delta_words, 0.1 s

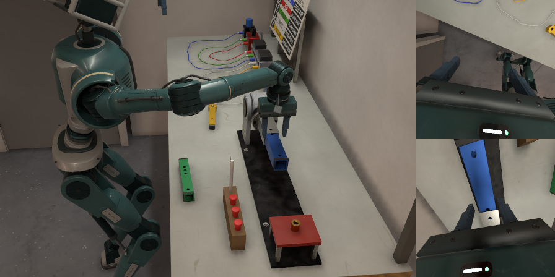R 211 754 1086, 1 100 0, -100 1 -9, 53. L -201 598 1823, 0 100 0, 23 0 -97, 110. Base. Camera 943, 0 58 81, 100 0 0

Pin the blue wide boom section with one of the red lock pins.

R right 1 up 13 near 43 tipaway 0 close 5 L right 0 B500500500
